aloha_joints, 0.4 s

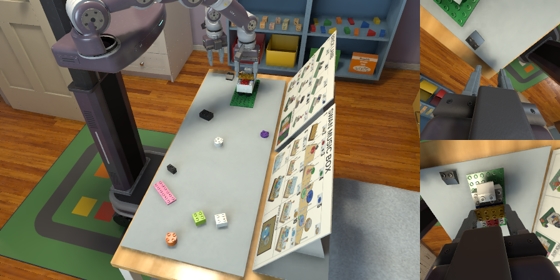R joints -44 78 14 42 -1 46 -47, 446 182 97, 1 0 -100, 100 4 1, 63. L joints 21 37 54 98 -1 -9 -75, 289 275 86, 0 0 -100, -82 -57 0, 40. Torso joints 824. Base. Camera 674 -967 873, -24 67 -70, 96 28 -6
[0.359, 0.638, 0.950, 1.718, -0.013, -0.162, -1.311, 0.42, -0.771, 1.368, 0.236, 0.734, -0.016, 0.797, -0.829, 0.67, 0.824, 0.000, 0.000, 0.000]

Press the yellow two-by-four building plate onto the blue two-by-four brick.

[0.360, 0.639, 0.949, 1.717, -0.014, -0.162, -1.311, 0.42, -0.775, 1.390, 0.225, 0.715, -0.016, 0.805, -0.825, 0.56, 0.824, 0.000, 0.000, 0.000]
